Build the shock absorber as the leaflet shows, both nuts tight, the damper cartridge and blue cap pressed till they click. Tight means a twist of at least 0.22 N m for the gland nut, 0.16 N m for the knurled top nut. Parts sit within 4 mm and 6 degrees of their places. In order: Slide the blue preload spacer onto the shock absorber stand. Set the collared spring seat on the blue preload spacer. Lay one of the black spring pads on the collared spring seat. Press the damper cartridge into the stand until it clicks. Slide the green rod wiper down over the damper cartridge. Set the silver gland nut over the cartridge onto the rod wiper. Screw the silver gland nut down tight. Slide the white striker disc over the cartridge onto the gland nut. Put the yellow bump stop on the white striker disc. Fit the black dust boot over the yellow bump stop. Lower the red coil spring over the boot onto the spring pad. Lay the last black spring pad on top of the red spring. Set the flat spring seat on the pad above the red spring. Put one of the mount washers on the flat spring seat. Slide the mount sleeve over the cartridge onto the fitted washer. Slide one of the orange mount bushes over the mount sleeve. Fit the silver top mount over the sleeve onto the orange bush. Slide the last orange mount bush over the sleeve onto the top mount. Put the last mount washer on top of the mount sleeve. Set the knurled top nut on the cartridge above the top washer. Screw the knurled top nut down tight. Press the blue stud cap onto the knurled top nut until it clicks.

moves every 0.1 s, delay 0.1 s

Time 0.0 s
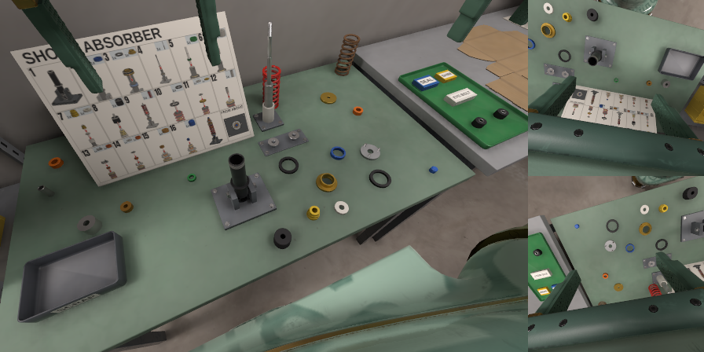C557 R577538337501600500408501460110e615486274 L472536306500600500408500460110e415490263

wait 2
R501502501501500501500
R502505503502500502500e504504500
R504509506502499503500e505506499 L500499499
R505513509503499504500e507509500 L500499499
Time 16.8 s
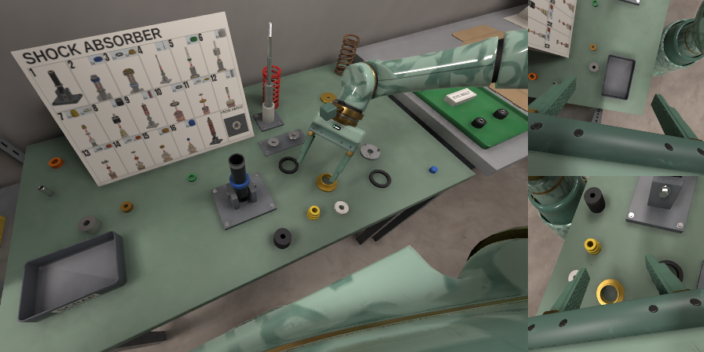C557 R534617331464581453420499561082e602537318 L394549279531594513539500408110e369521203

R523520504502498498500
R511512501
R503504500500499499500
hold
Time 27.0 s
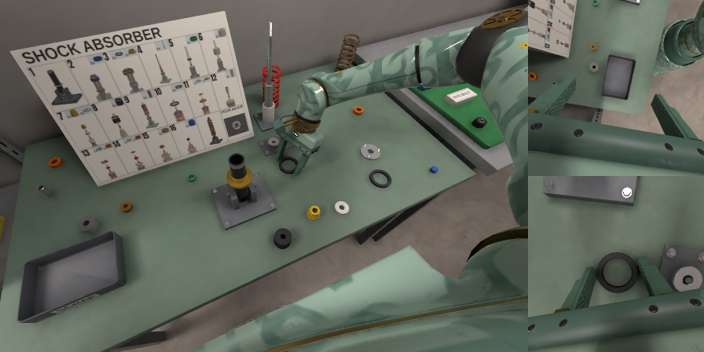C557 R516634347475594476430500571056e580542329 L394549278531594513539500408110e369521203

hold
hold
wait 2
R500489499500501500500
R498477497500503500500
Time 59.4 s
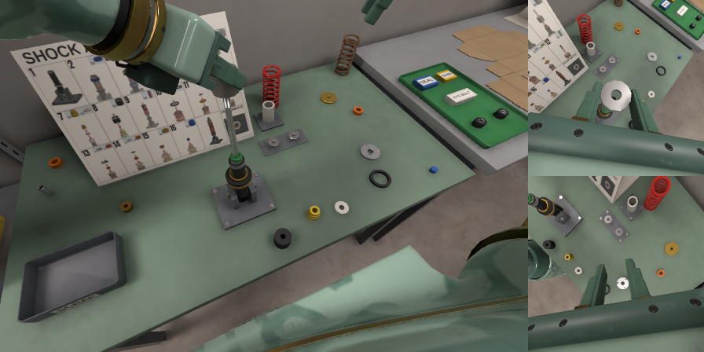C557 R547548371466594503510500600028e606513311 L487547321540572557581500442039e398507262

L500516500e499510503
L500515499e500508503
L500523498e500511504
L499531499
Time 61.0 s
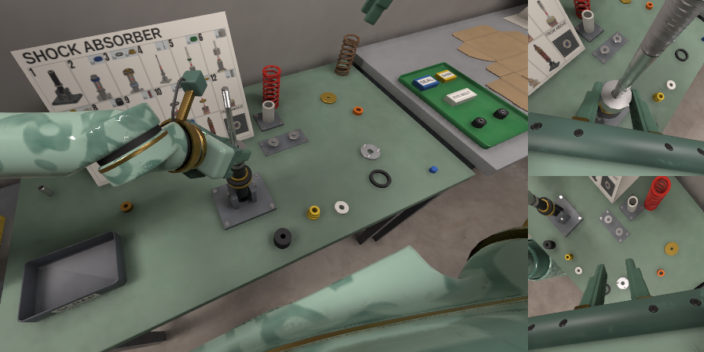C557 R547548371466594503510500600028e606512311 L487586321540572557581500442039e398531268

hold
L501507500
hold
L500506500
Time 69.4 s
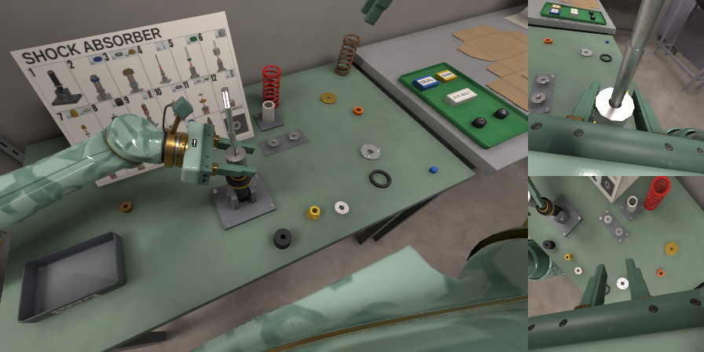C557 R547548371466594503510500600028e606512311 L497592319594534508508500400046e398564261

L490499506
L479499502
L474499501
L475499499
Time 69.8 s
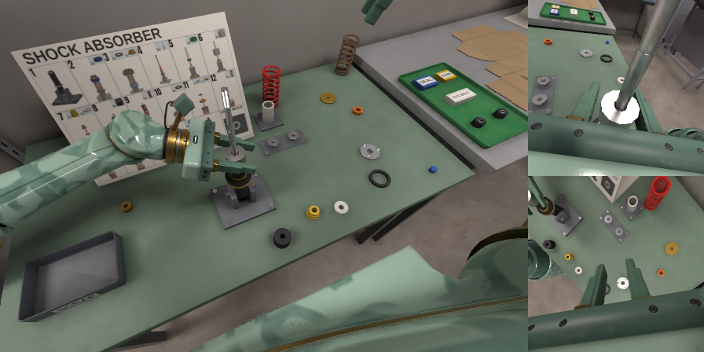C557 R547548371466594503510500600028e606512311 L494592321594534507508500400046e397564261

L484499495
L496499491
L510499492
L520500497
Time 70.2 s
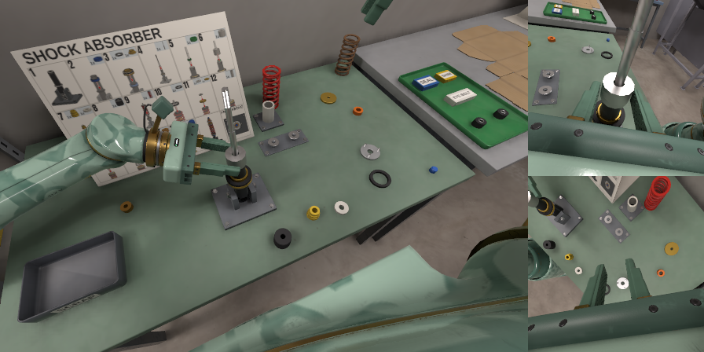C557 R547548371466594503510500600028e606512311 L488592318594534508508500400045e393564256

L527499498
L526499499
L517499503
L505499508
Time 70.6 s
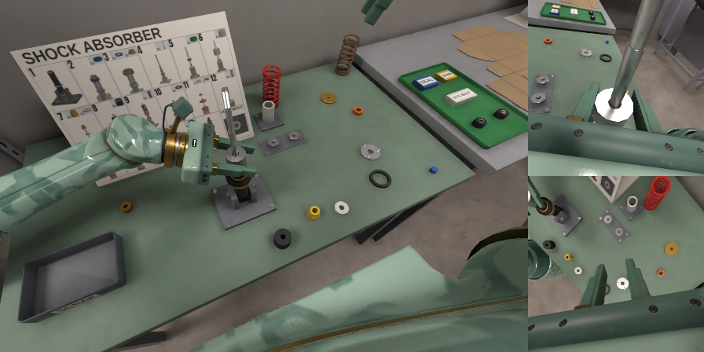C557 R547548371466594503510500600028e606512311 L497592319594534508508500400046e398564260

L490499507
L479499501
L473499501e486495491
L475499501
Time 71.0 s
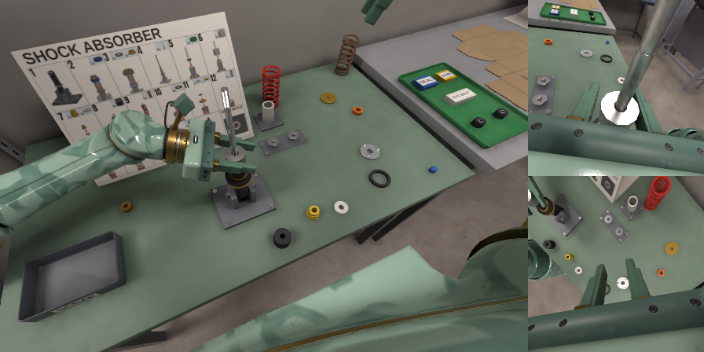C557 R547548371466594503510500600028e606513311 L494592321594534507508500400046e397565261

L484499501
L493499502
hold
hold
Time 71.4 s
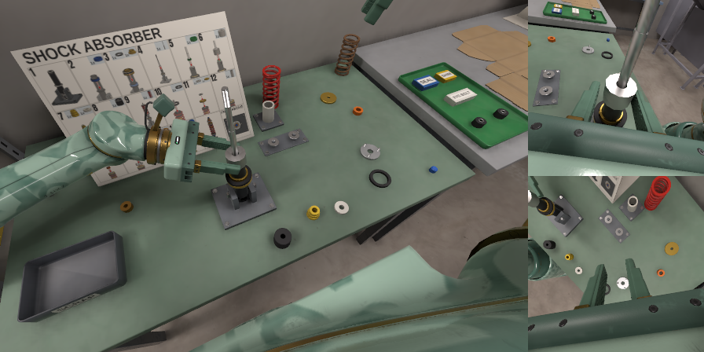C557 R547548371466594503510500600028e606512311 L488592320594534507507500400046e394563258

L499499496
L501499491
L511500492
L521500497
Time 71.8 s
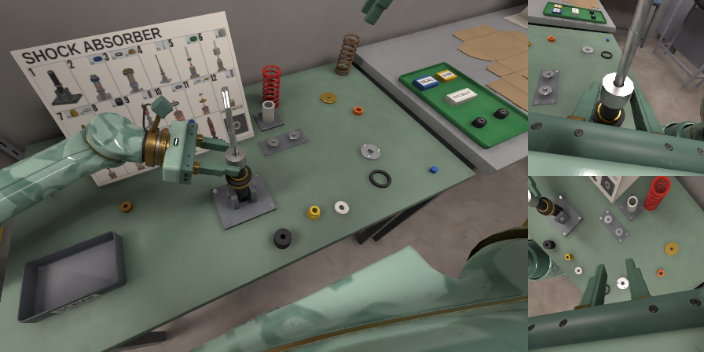C557 R547548371466594503510500600028e606512311 L488592318594534508508500400045e393563257

L527500498
L526500499
L516499503
L505499507
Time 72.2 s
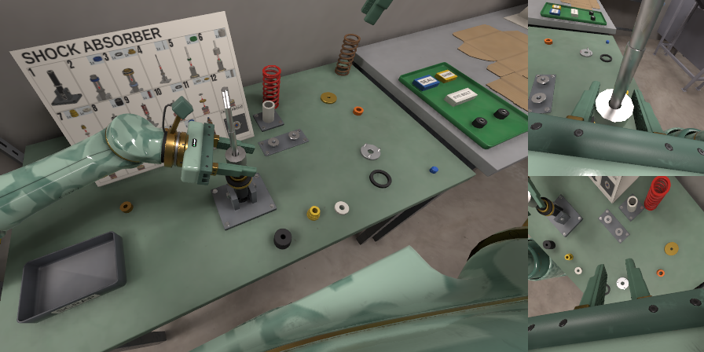C557 R547548371466594503510500600028e606512311 L496592319594534508509500400046e397564260

L492499506
L480500502
L472500501
L472499500
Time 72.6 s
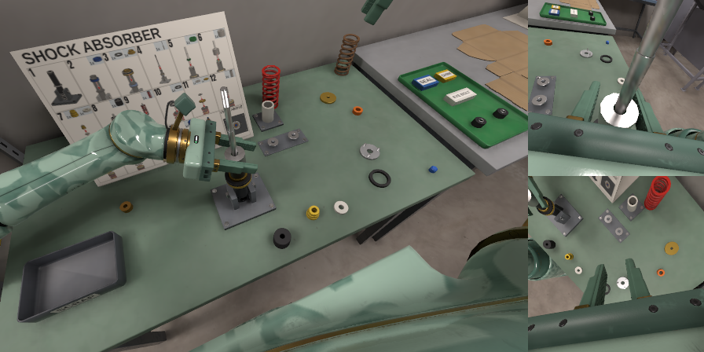C557 R547548371466594503510500600028e606512311 L494592321594534507508500400046e397564261

L482499495
L494499491
L509499492
L519500497
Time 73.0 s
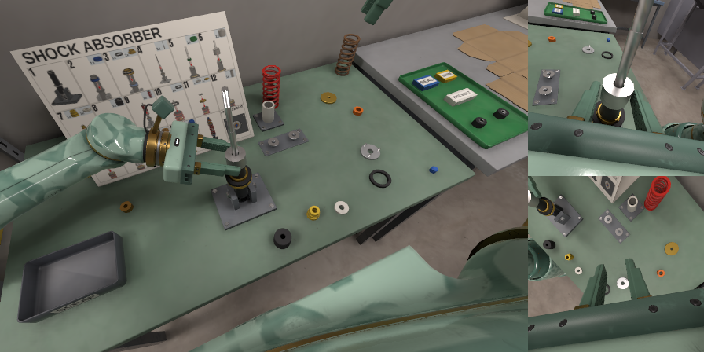C557 R547548371466594503510500600028e606512311 L488592318594534508508500400045e393564256

L517500500
L508499502
L503499502
hold
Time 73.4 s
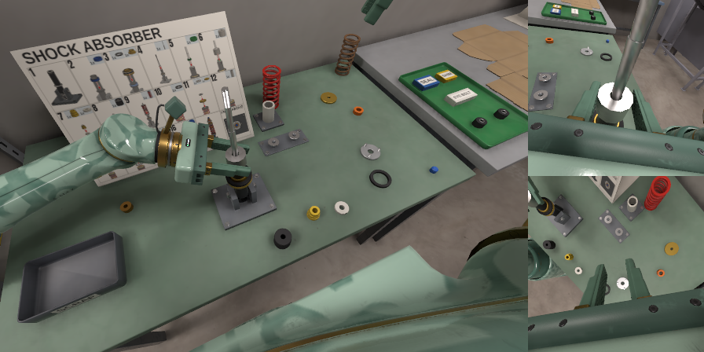C557 R547548371466594503510500600028e606512311 L493592319594534508508500400045e396564259

hold
hold
hold
hold
L500500501500497500500
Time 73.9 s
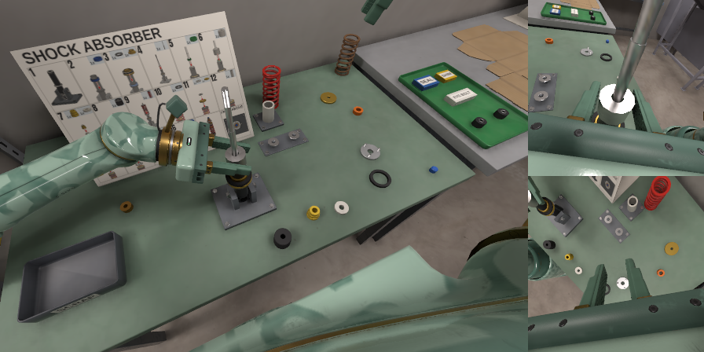C557 R547548371466594503510500600028e606512311 L493592319594534507508500400045e396564259

L500500501500495500460
L499499500500497500460
L499499500500499500461
hold
L499499499500500500500
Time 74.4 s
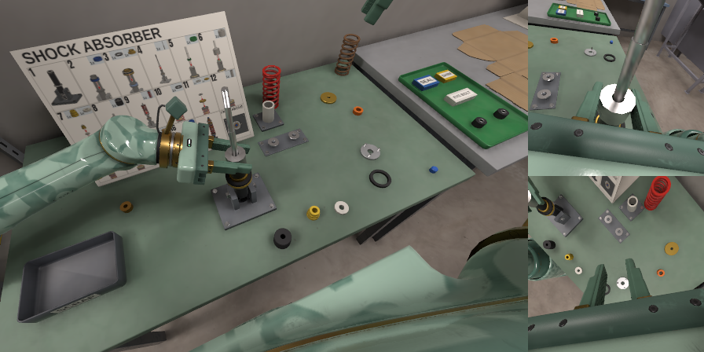C557 R547548371466594503510500600028e606512311 L493592320593534511512500401039e395564258

L499499498500506500500
L500499496500514500500
L499500494500523501500
L499500493500528501500
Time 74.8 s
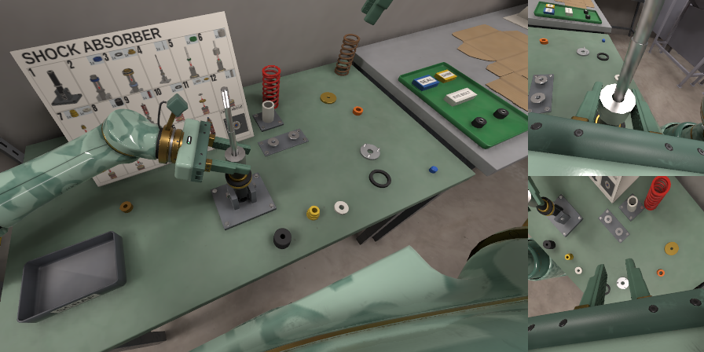C557 R547548371466594503510500600028e606512311 L493592319594534500500500400039e397564260

L499499494500526500500
L500499496500520500500
L500499497500512500500
hold
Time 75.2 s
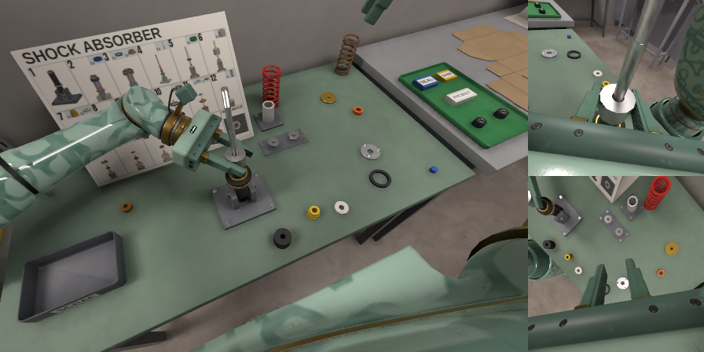C557 R547548371466594503510500600028e606512311 L492592317589534471469500405040e408560270

hold
hold
L500499500500502500516
hold
hold
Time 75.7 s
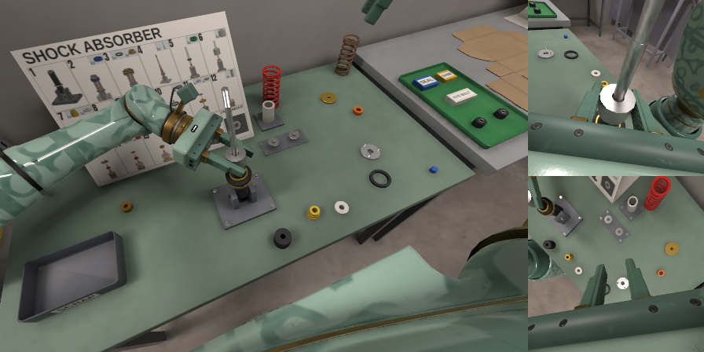C557 R547548371466594503510500600028e606512311 L492592317589534469468500405042e409560271

hold
R500499498500499500500 L498499499501500501500
R500500492500496501500 L489496503502496503500
R500504484500491503500 L478492508502491506500e478485492
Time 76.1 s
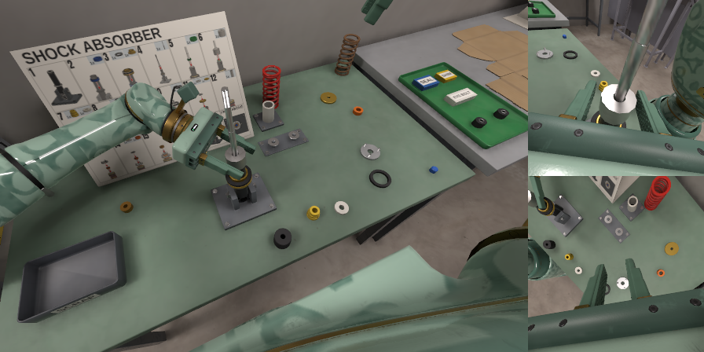C557 R547548371466594503509500600028e606512311 L492592317588535469467500406056e410559271

R499519474500485505500 L463487511502486512500e465476484
R499534466500480506500 L450484511503482516500e458470477
R500542463499477507500 L442481508502479517500
R500545462498476508500 L440480502501478518500
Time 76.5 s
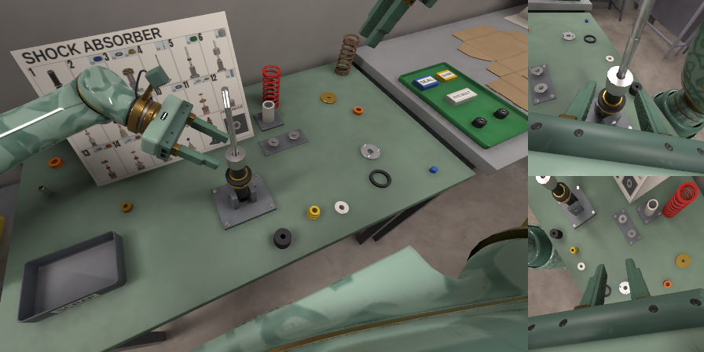C557 R547556361460592496488500599028e613519307 L477587322586550488486500401056e396550265

R500547463497476507500 L440481495499478519500
R500547463497477507531 L440480489498478519500
R501546464496477507500 L441481484496478518500
R502547464495476506500 L442481479494478518500
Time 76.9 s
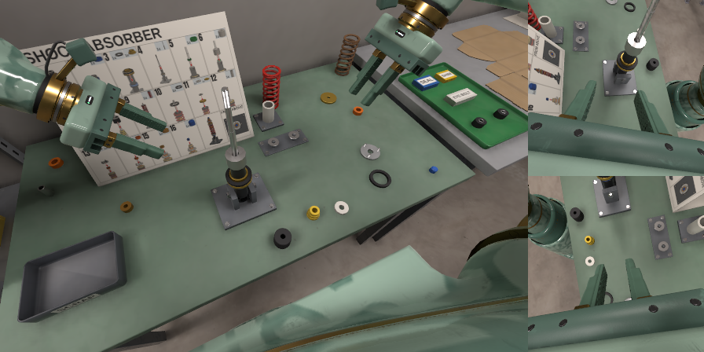C557 R547577345456587477454500589033e619528302 L450579320568572514520500402056e380534248

R502548465495476506500 L443481474492479517500
R502548466495477506500 L444481471491479516500e490470462
R502547467495477505500 L447480468491482514500
R503547467494477504500 L448479465492485512500
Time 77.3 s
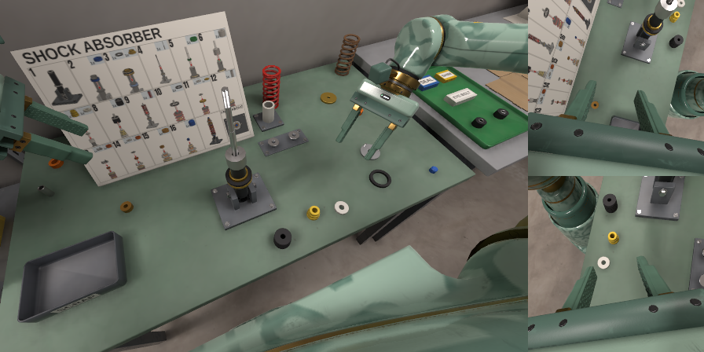C557 R548598329461581456425500566059e618533304 L425570310541588525551500414056e373521230

R504547469494477503500 L450478463494490508500
R503544473495479503500e480518519 L454476463496496504500
R503536481496483502500 L457473464
R502524489497489501500 L462472467
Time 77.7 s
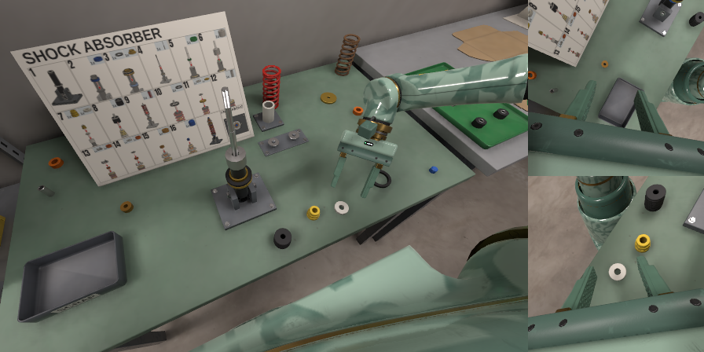C557 R549620316475574437407500537059e610539312 L403560294526593524565501424056e370517211

R501512495499495501500 L474473475
R501504499 L485477485
L494486494
L499495498499500500500
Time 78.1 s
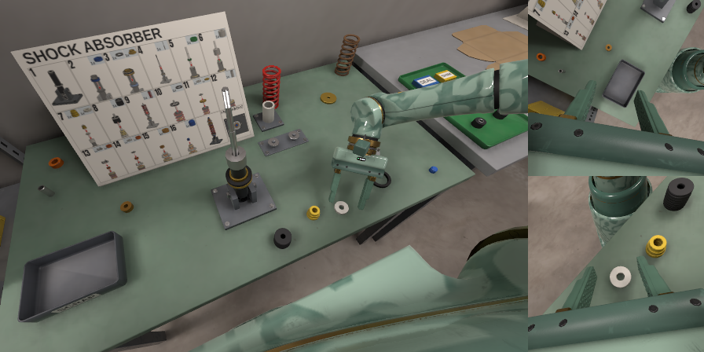C557 R550626313481572433404500527059e606542315 L391549283526594523565501424056e370518201

hold
L500500500
R500500500
R499507500
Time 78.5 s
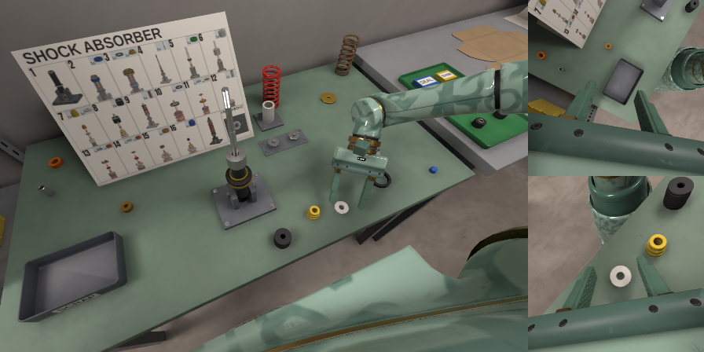C557 R550626313481572433404500527059e606542315 L391548283526594523565500424056e370518201

R498513499
R499515499
R500514500500500500460
R500508500500500500460
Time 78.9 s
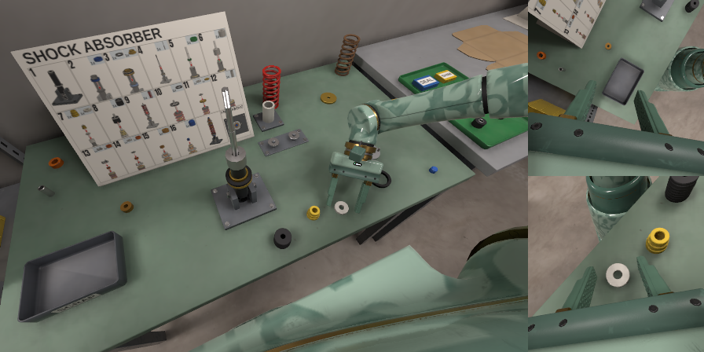C557 R549632313481572433404500527057e604545316 L391548283526594522565500424056e370517202

R500502500500500500460
R500501500501500500490
R500501500501500500490
R500501500500499500490
hold
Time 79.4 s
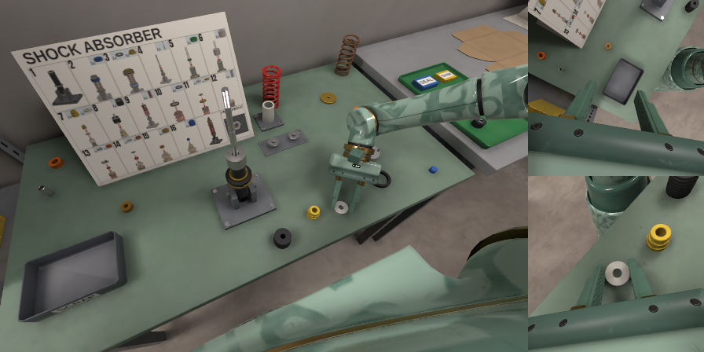C557 R549633313481572433404500527035e603546317 L391548283526594522565500424056e370517202

hold
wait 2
R499491500501501500500
R496479500501502500500
R489465502500503500500
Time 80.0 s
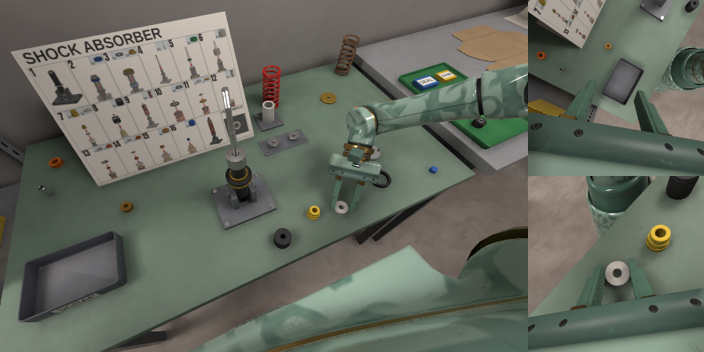C557 R549630313481572434404500527035e605544316 L391548283526594522565500424056e370517201

R481456504499504500500
R475451505499505499500e501482501
R472450506499505500500e498482503
R470449506500505500500e495484504
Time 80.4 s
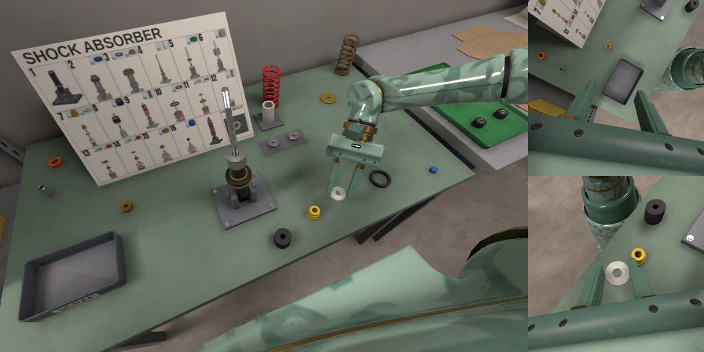C557 R541614315477572435406500533035e606538315 L391548283526594522565500424056e370517202

R470450506500505500500e493485505
R469450507499505500500e490484507
R468451507499505500500e487486509
R468453507500505500500e487484508
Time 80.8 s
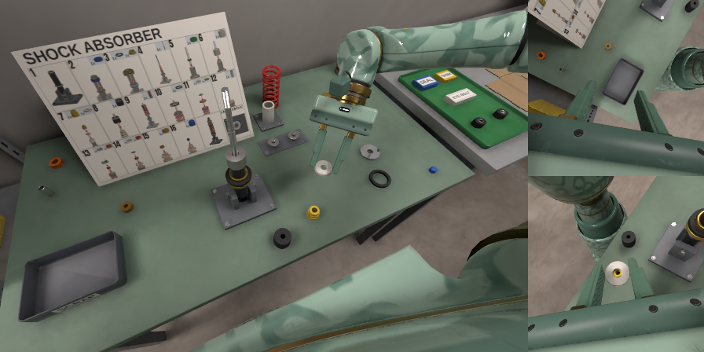C557 R528592318472572437408500540035e603531318 L391548283526594522565500424056e370517202

R468453507500506501500e483483509
R467452507500506501500e481482509
R467453507500505500500e479482509
R467453508500505500500e476481509
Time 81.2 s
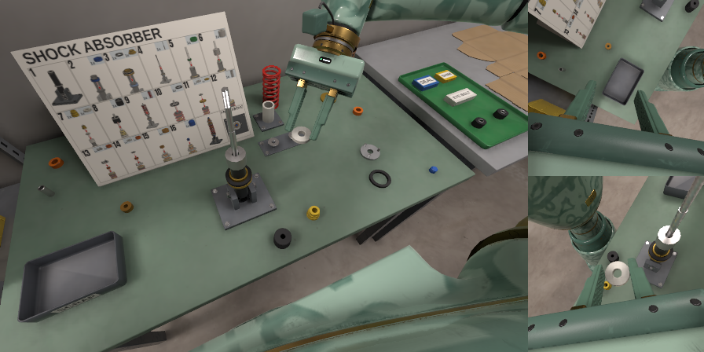C557 R513571321467572439412500548035e596524322 L391548283526594522565500424056e370517202

R466454508500506501500e476480508
R466455507500506501500
R467460507500505500500
R473473506500504500500
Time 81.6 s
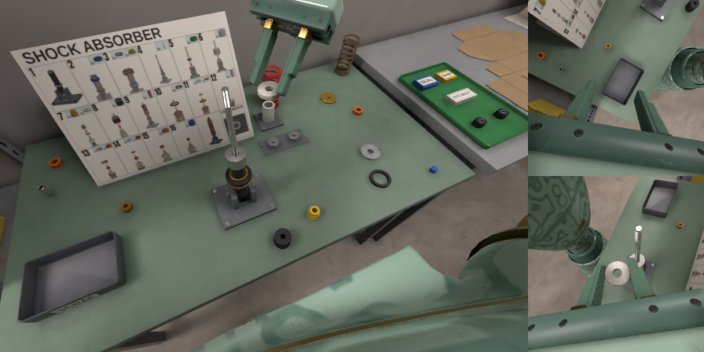C557 R499550324462572442416500555035e584515325 L391548283526594522565500424056e370517202

R482487504500503501500
R491495502
hold
hold
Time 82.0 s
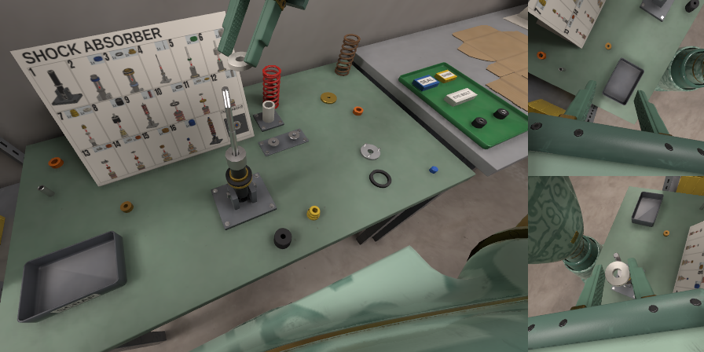C557 R490542326460572443419500558035e577511326 L391548283526594522565500424056e370517202

hold
hold
hold
R501500500
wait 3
R496500492
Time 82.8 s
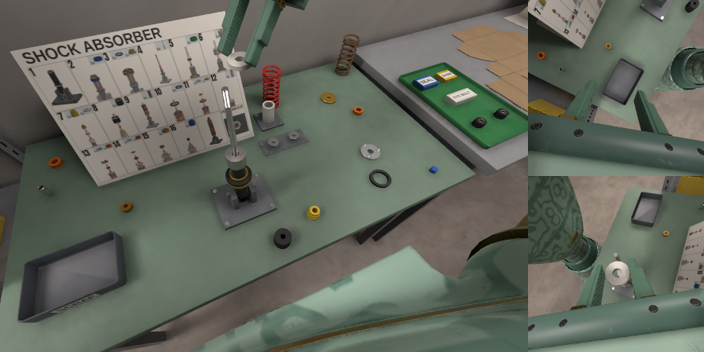C557 R490542326460572443419500558035e577511326 L391548283526594522565500424056e370517202

R491501484
R488503481499500502500
R488505482
R493507490499500502500
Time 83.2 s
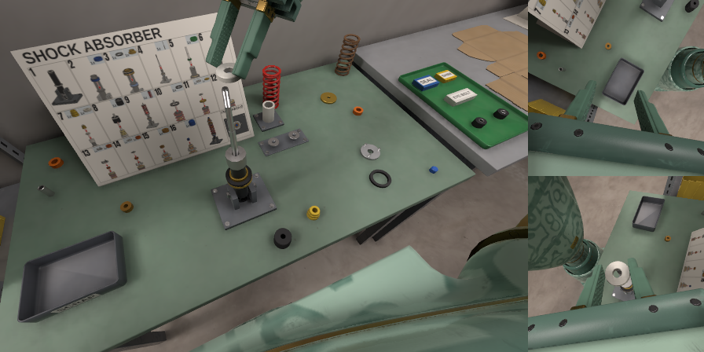C557 R486544320459571443419499558035e576512327 L391548283526594522565500424056e370517202

R498508496
R501510499e502502501
R501512500
R500519500
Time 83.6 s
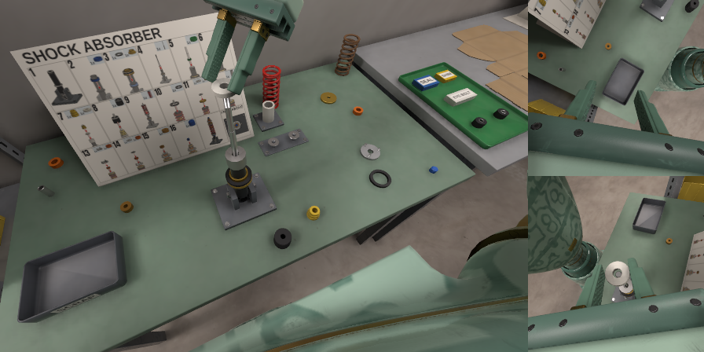C557 R485548318458570442418499558035e576514327 L391548283526594522565500424056e370517202

R500528500
R501534500
R501535500
R500528499
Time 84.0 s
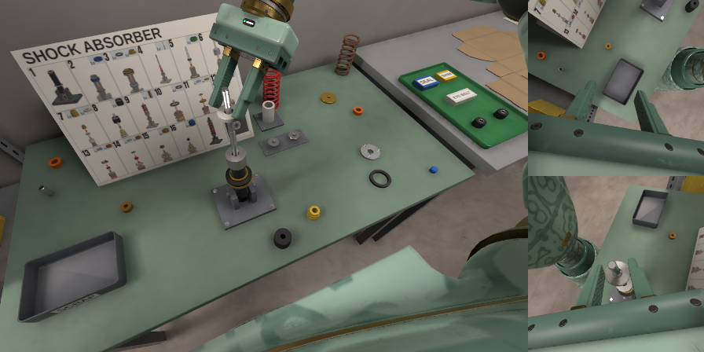C557 R485561319458570442418499558035e577519328 L391548283526594522565500424056e370517202

R500519499
R501516499e499504501
R501518500
R500525499
